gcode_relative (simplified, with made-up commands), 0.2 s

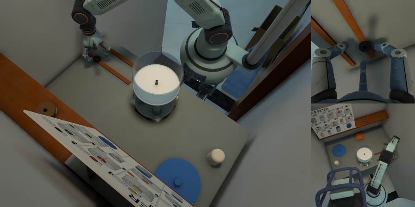R 346 -396 57, 0 1 -100, 52 -86 -1, 66, tips 0 -46 147, 33 19 147, -33 19 147. Base. Camera 713 192 916, -36 -22 -91, -62 79 6

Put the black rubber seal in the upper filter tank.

G91 G1 X0.3 Y-3.5 Z-7.9 A0.0 B0.0 C0.0 S57.2
M100 (thumb) 0.0 -0.6 -1.0
M100 (index) -3.4 -2.4 -1.0
M100 (middle) 2.7 -2.3 -1.0
